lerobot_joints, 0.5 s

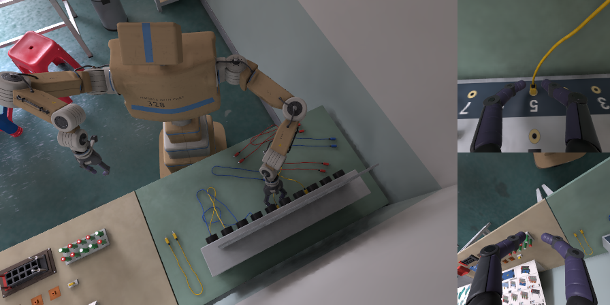R joints 148 39 -122 120 -75 28 89, 370 -298 1083, 20 -5 -98, 26 97 0, 25, tips 0 -21 146, 0 21 146. L joints 94 50 -113 89 -52 -25 56, 529 422 849, 48 18 -86, -34 94 0, 26, tips 0 22 146, 0 -21 147. Torso joints 483. Base. Camera 730 169 2144, -34 4 -94, 11 99 1
{"right_j1.pos": 148.2, "right_j2.pos": 38.7, "right_j3.pos": -122.3, "right_j4.pos": 120.3, "right_j5.pos": -74.6, "right_j6.pos": 27.6, "right_j7.pos": 89.5, "right_grip.pos": 20, "right_thumb_x.pos": 0.0, "right_thumb_y.pos": -21.1, "right_thumb_z.pos": 146.2, "right_index_x.pos": 0.0, "right_index_y.pos": 20.6, "right_index_z.pos": 146.4, "left_j1.pos": 93.7, "left_j2.pos": 49.7, "left_j3.pos": -113.1, "left_j4.pos": 89.2, "left_j5.pos": -52.1, "left_j6.pos": -24.8, "left_j7.pos": 56.2, "left_grip.pos": 21, "left_thumb_x.pos": 0.0, "left_thumb_y.pos": 21.6, "left_thumb_z.pos": 146.4, "left_index_x.pos": 0.0, "left_index_y.pos": -21.0, "left_index_z.pos": 146.5, "t1.pos": 482.8, "forward.pos": 0.0, "left.pos": 0.0, "turn_left.pos": 0.0}

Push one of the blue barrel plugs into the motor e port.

{"right_j1.pos": 148.3, "right_j2.pos": 38.7, "right_j3.pos": -122.3, "right_j4.pos": 120.2, "right_j5.pos": -74.6, "right_j6.pos": 27.7, "right_j7.pos": 89.4, "right_grip.pos": 20, "right_thumb_x.pos": 0.0, "right_thumb_y.pos": -21.6, "right_thumb_z.pos": 146.2, "right_index_x.pos": 0.0, "right_index_y.pos": 20.6, "right_index_z.pos": 146.4, "left_j1.pos": 105.8, "left_j2.pos": 55.1, "left_j3.pos": -108.8, "left_j4.pos": 109.2, "left_j5.pos": -72.3, "left_j6.pos": -23.9, "left_j7.pos": 73.2, "left_grip.pos": 20, "left_thumb_x.pos": 0.0, "left_thumb_y.pos": 21.5, "left_thumb_z.pos": 146.4, "left_index_x.pos": 0.0, "left_index_y.pos": -20.8, "left_index_z.pos": 146.4, "t1.pos": 482.6, "forward.pos": 0.0, "left.pos": 0.0, "turn_left.pos": 0.0}
